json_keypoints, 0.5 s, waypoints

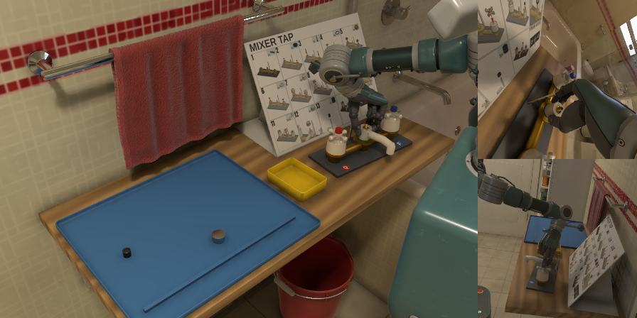R 388 -550 70, -19 6 -98, -39 -92 2, 24, tips 16 26 124, 24 64 126, 6 65 125, -10 43 56, -22 42 51. Base. Camera 49 486 698, 48 -67 -57, -81 -58 1
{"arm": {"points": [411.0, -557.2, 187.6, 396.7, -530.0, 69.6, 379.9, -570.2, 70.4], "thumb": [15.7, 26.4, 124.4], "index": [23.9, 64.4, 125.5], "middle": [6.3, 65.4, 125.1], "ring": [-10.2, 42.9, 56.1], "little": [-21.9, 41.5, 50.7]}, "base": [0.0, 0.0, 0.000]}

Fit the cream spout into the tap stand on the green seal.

{"arm": {"points": [410.4, -557.3, 187.5, 396.9, -527.6, 69.5, 378.0, -572.7, 70.5], "thumb": [15.9, 23.1, 124.7], "index": [23.9, 67.6, 125.7], "middle": [6.3, 68.6, 125.4], "ring": [-10.6, 42.4, 55.7], "little": [-21.5, 41.5, 50.6]}, "base": [-0.1, 0.0, 0.000]}
